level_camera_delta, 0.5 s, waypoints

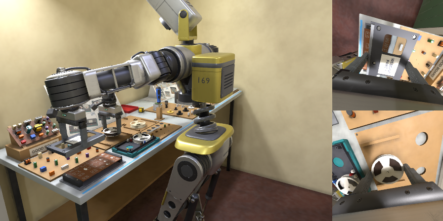R -277 446 1149, 0 100 0, -84 0 54, 85. L -347 372 846, 0 100 0, -84 0 54, 101. Base. Camera 1304, -1 30 95, 100 2 0

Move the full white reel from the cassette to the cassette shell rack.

R500524499500500500494 L500500500500500500494
